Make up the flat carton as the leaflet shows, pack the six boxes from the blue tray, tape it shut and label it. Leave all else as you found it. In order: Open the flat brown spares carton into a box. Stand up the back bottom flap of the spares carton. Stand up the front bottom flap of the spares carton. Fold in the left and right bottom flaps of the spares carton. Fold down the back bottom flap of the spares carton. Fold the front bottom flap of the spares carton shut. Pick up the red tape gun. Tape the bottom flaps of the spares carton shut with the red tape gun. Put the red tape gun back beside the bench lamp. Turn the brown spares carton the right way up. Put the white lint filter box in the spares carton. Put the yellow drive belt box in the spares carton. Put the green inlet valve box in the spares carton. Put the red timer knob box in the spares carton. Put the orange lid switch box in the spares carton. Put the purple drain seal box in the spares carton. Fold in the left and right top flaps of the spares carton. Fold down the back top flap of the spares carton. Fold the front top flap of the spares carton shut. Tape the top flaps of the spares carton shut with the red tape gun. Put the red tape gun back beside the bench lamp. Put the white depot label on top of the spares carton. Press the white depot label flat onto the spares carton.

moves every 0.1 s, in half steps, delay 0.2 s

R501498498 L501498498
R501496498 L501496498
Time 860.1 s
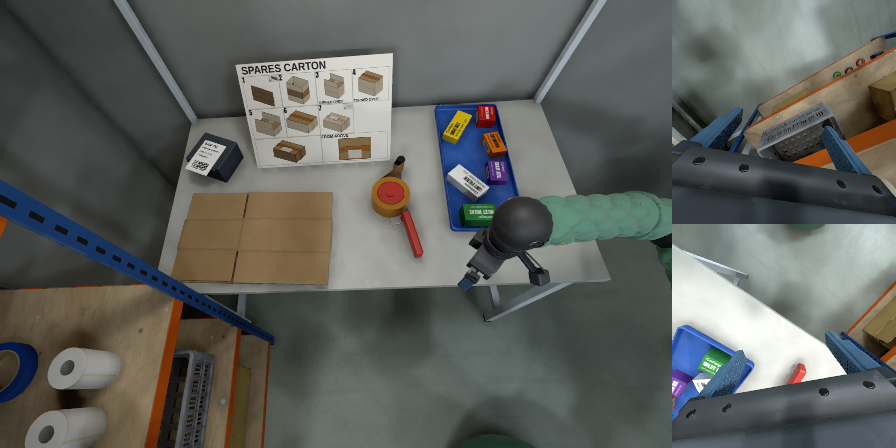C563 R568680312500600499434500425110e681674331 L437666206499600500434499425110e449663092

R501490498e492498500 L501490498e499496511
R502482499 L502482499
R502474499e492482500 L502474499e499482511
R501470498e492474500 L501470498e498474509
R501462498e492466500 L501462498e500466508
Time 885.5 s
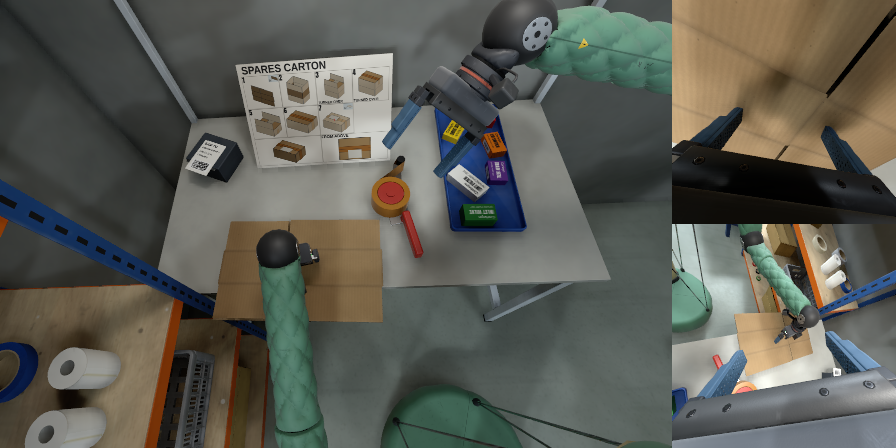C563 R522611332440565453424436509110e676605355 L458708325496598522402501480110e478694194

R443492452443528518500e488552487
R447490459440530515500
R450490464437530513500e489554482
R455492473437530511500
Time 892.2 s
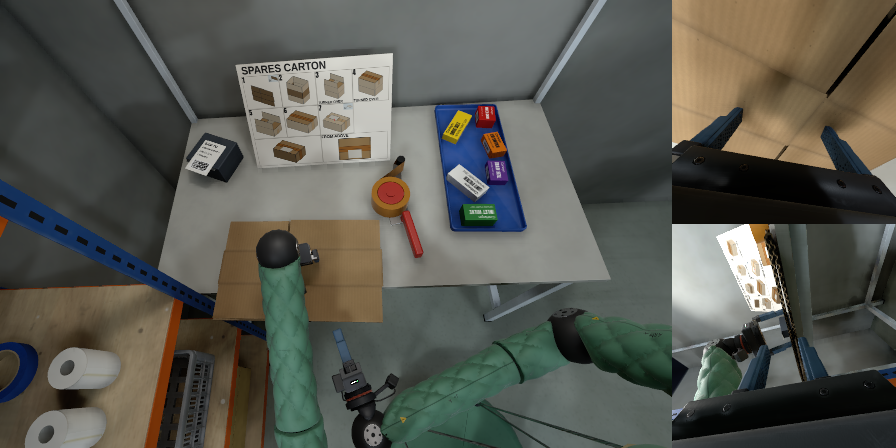C563 R487706281466502594500600498040e621698276 L458708325496597522402501480109e479694195

R499500498
hold
hold
hold
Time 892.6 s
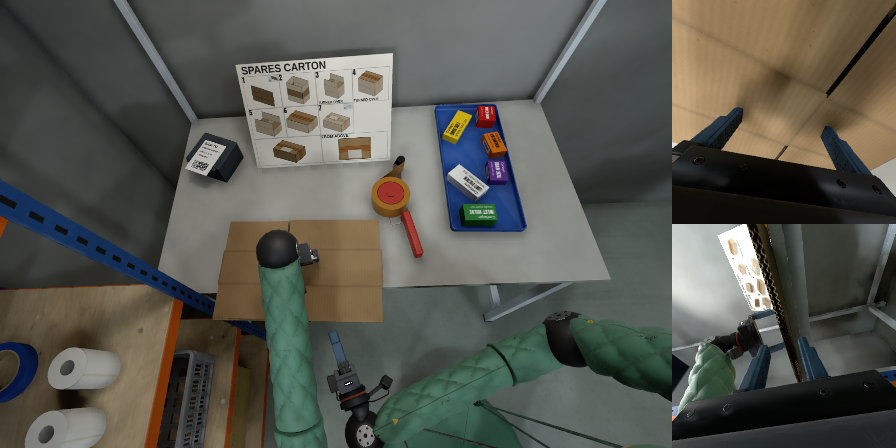C563 R485708281467500594501600500040e619698275 L458708325496597522402501480109e479694195

R502498501
R505498503
hold
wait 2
R499498502
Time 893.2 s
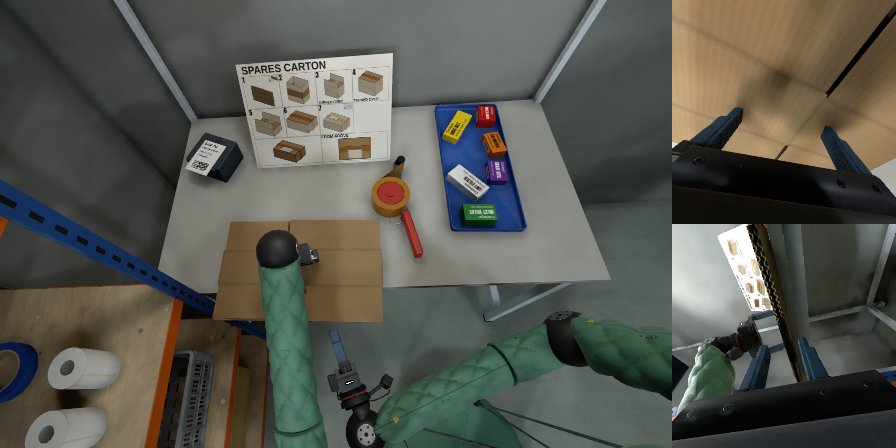C563 R486708281467501594501600500040e619698275 L458708325496597522402501480109e479694195

R496496509
R495496518
R494498522e493494519
R492498525
R491496526
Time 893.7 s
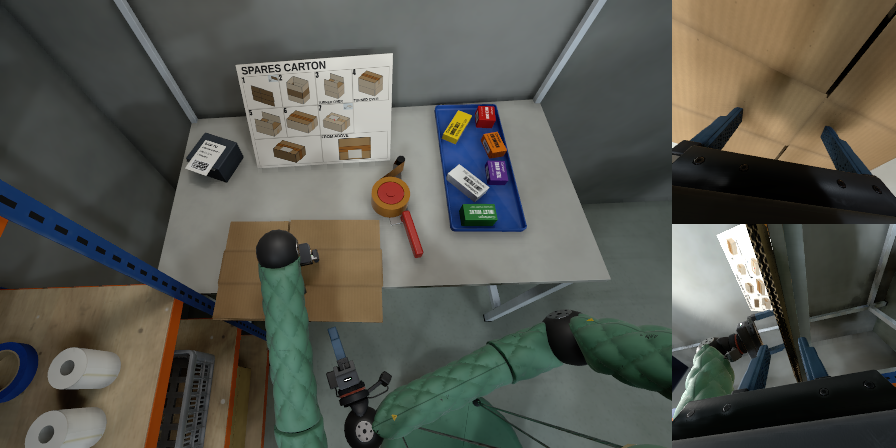C563 R485708283467500594501600500040e619698276 L458708325496597522402501480109e479694195

R491496526
R492494523
R491490521
R493486519
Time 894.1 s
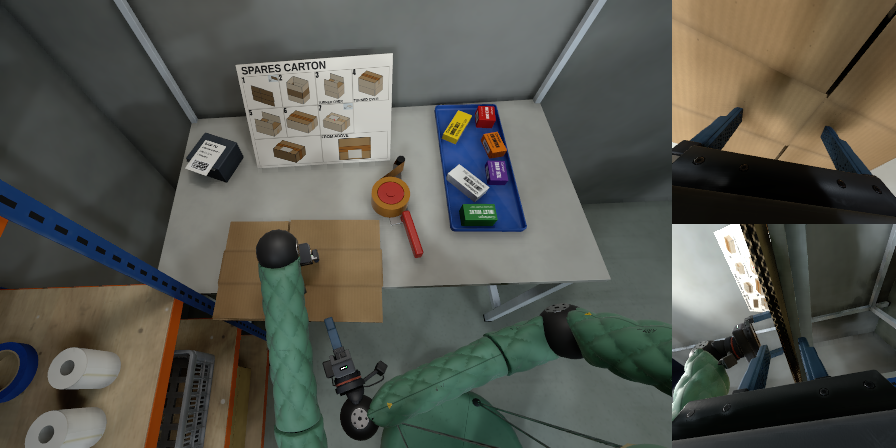C563 R482708289467500594501600500040e617697279 L458708325496597522402501480109e479694195

R494480510
R497474503
R499472498e493494512
R500474500
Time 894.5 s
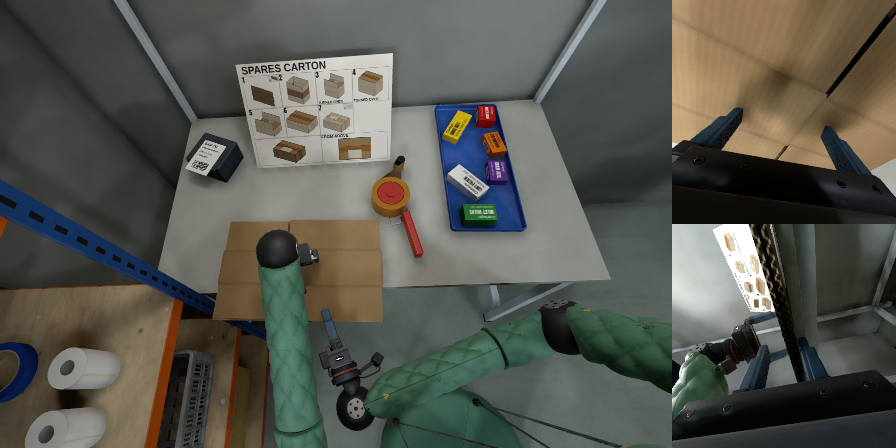C563 R480705293467500594501600500040e617696281 L458708325496597522402501480109e479694195

R500480500
R500484500
hold
hold
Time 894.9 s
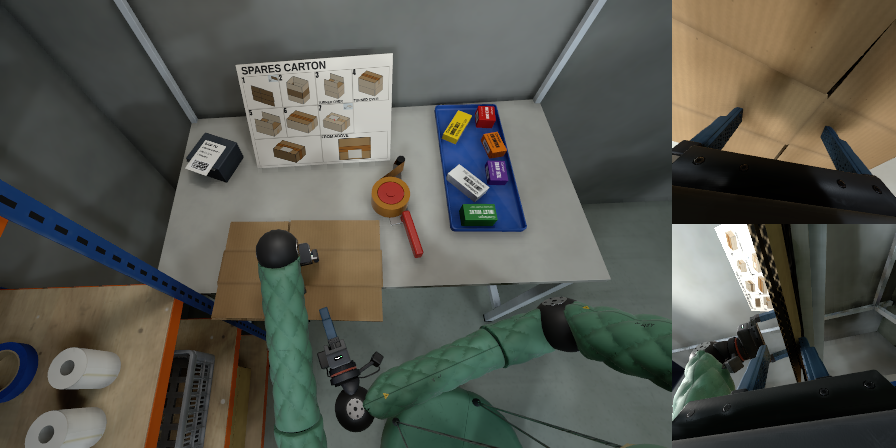C563 R480702293467501594501600499041e616696282 L458707325496598522402500480110e478694195

hold
R496492501502498501500
R490492501502494501500
R482492501502492501500
R474492503502490501500
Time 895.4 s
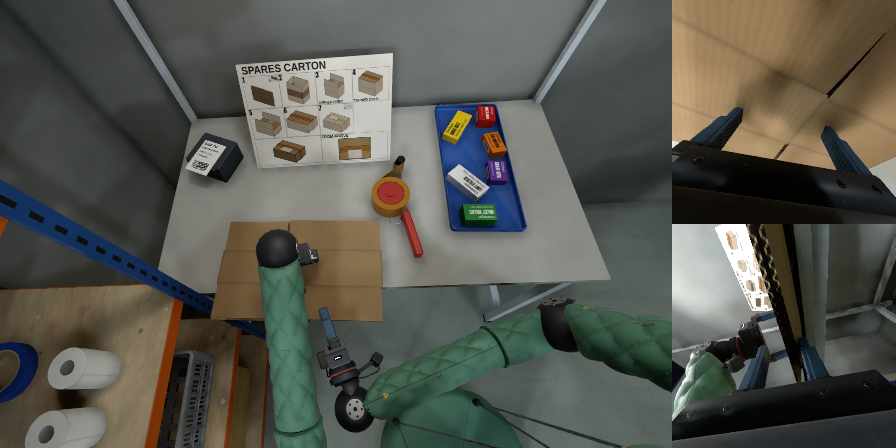C563 R480701293467501594501600499041e616695282 L458707324495597522402500480110e478694195

R469492502502488499500
R469492502502486499500
R472492504502486501500
R474492505503486503500
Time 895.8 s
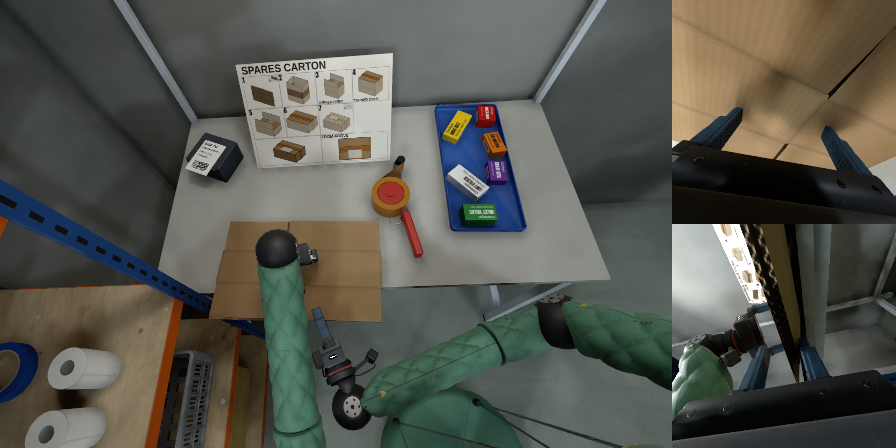C563 R475701293461502592501600499041e614695284 L457707324495597522402499480110e478694195

R476492503502488501500
R478492504502490501500
R481492505503492503500
R487492506503494503500
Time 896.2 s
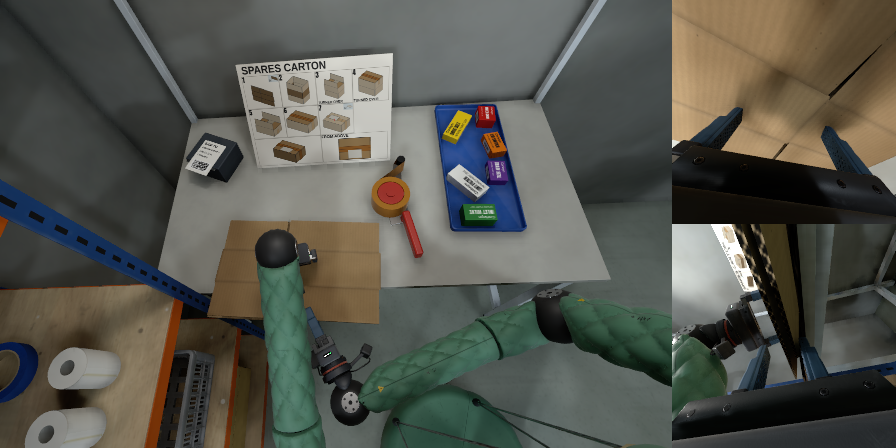C563 R469701292453502588502600498042e612693287 L457707325494597522402499481110e478694195

R491492507
hold
hold
hold
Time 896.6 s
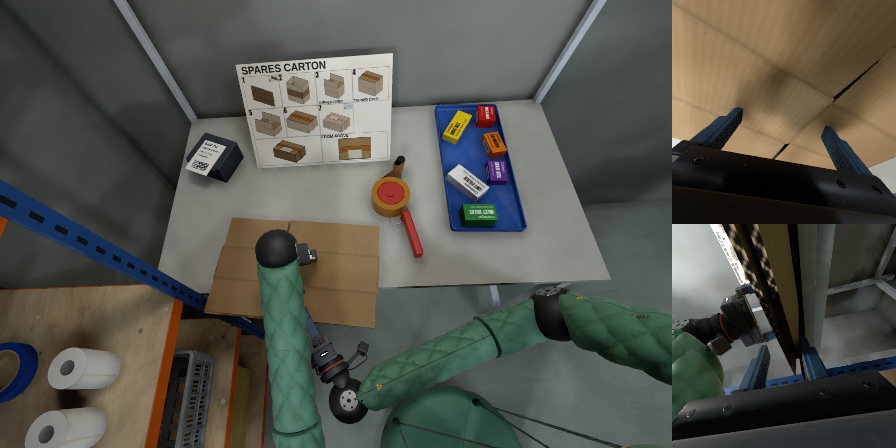C563 R467701292450502587501600498041e612693288 L457707325494597522402499481110e478694195

Le481492497
Le447480490
Le436474487
Le432470488
Le433466490
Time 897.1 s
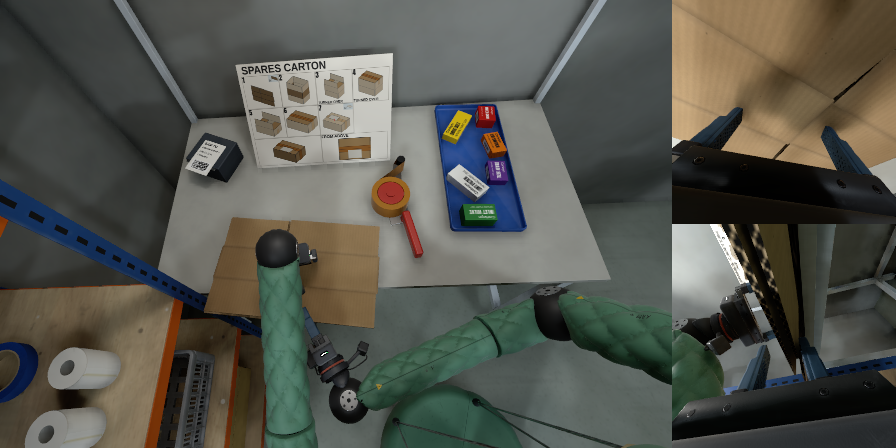C563 R467701292450502587501600498041e612693288 L457707325494597522402499481110e471691193

Le436464493
Le438460494
Le439458496
Le439456498
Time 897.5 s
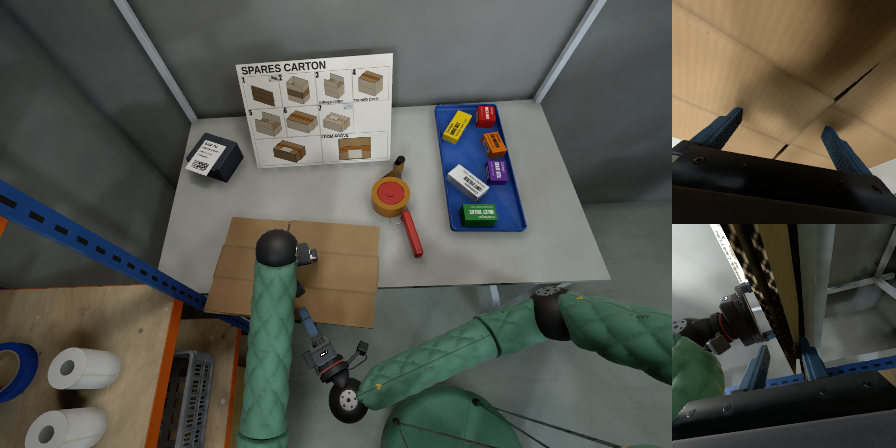C563 R467701292450502587501600498042e612693288 L457707325494597522402499480110e455683191

Le454464498
hold
hold
hold
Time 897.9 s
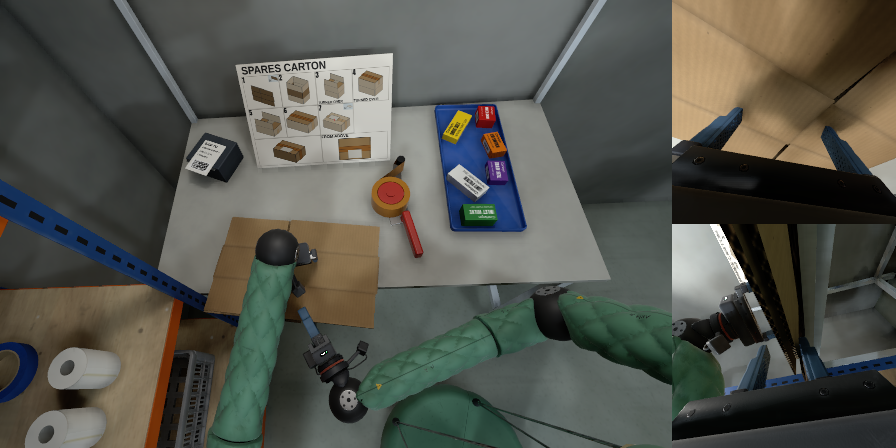C563 R467701293450502586501600498042e612693288 L457707325494597522402499480110e442673190

R501492504 L509516495
R503490503 L509520495
R507490504
R509488504e499496513
R509486502
R506482500
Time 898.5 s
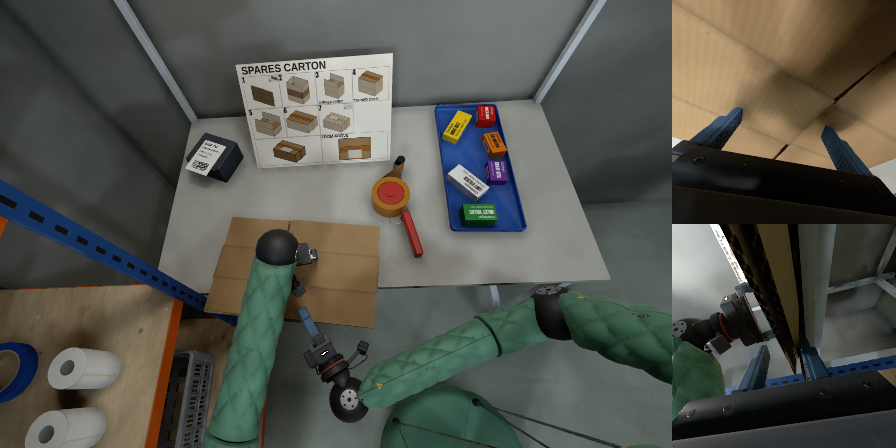C563 R467701293449502586501600498042e613692288 L457707325494597522402499480110e441673190

R504480501
R504482501 L505522495500498492500
R504484501
hold
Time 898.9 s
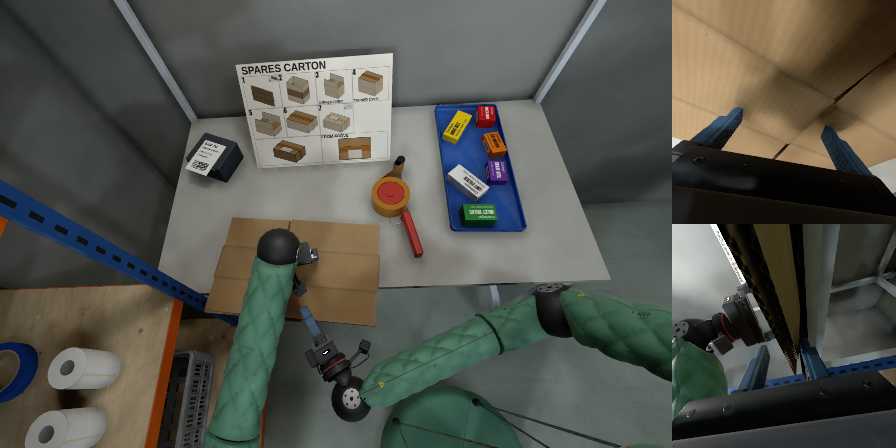C563 R468699293449502586501600498042e613692289 L457707325494597522402498480110e441673190

hold
hold
R506488498504504501500
R509490495504506501500
R514490490504508501500
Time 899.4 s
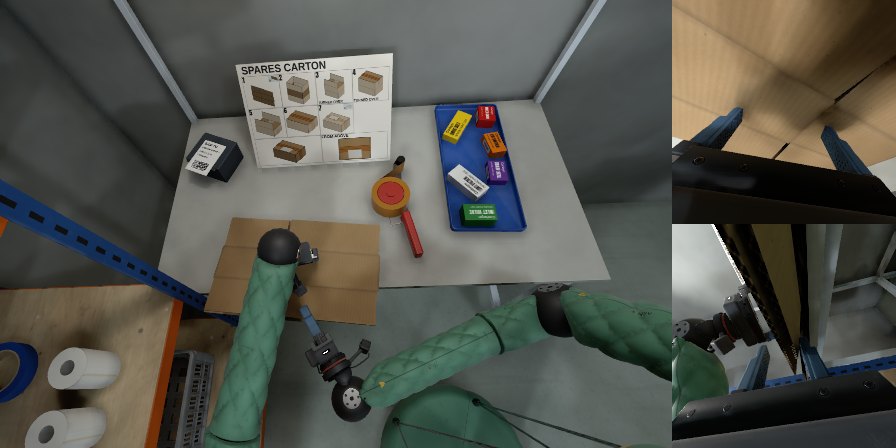C563 R468699293449502586501600498042e613692289 L458707325493597522402498480110e441673190

R517490487502512499500
R517490487502514499500
R517492487504514501500
R518492489504512501500
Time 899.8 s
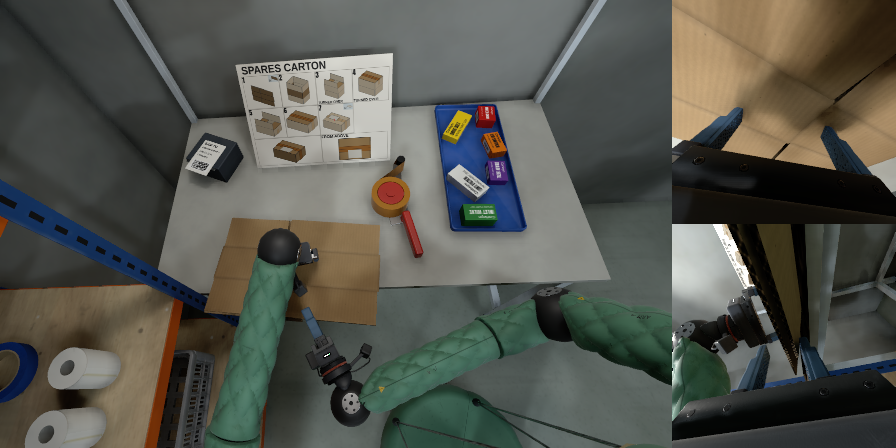C563 R470698292454502589501600498042e613693287 L458707325493597522402498479109e441673190

R518492489502512499500
R516492489502512499500
R514492490502510501500
R510492491502508501500
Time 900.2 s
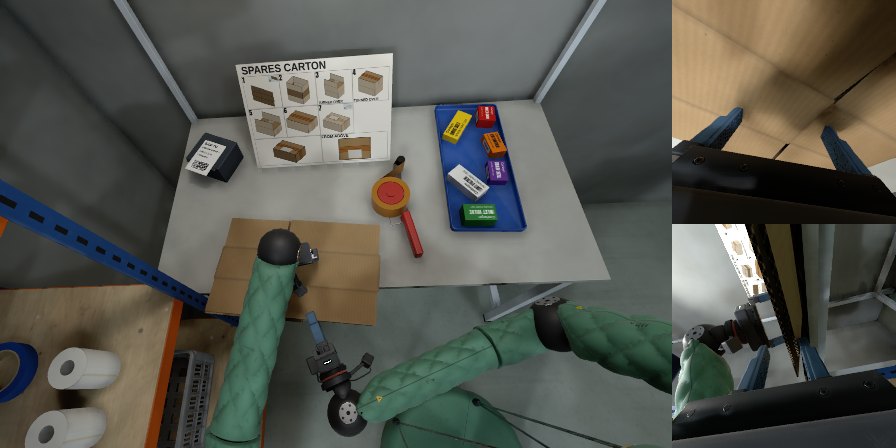C563 R473699289461502592501600498042e612695282 L458707325493597522402498479109e441673190

R509492493e489498499
hold
R506494498504502499500
hold
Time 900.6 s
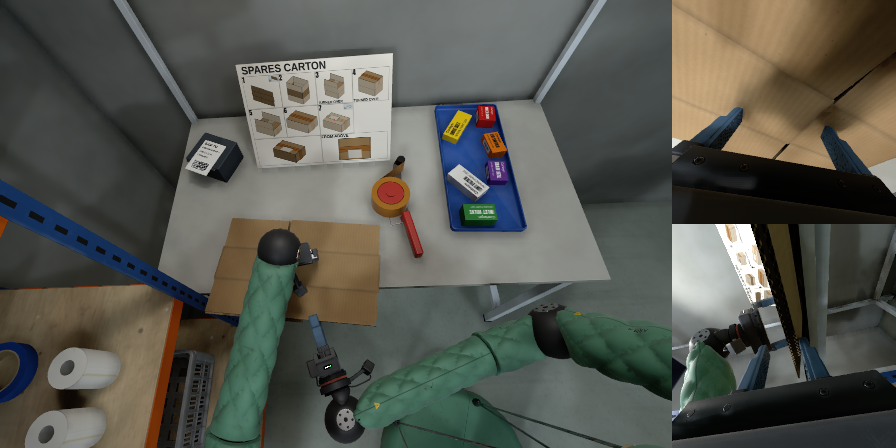C563 R474698288466502594500600498042e611696279 L458707325494597522402498479109e441673190

hold
R505492496
hold
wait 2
R503492497
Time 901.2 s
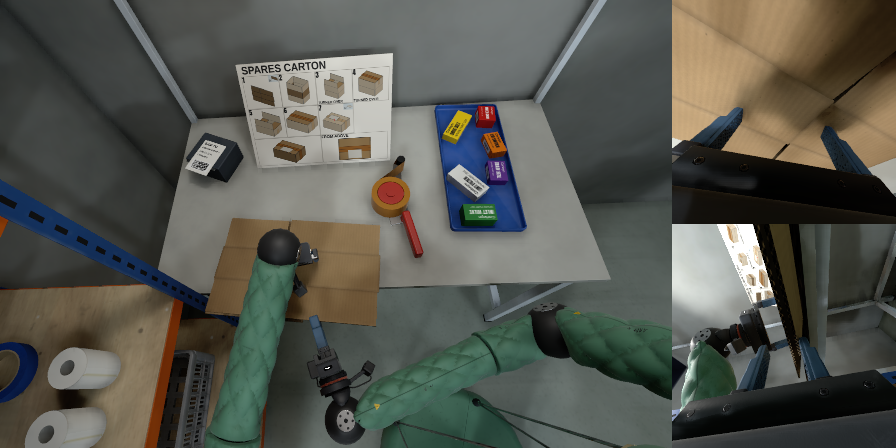C563 R475698288467501594501600499042e610696279 L458707325494597522402498479109e441673190

R503492495
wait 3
R503494495
hold
R503494495
hold
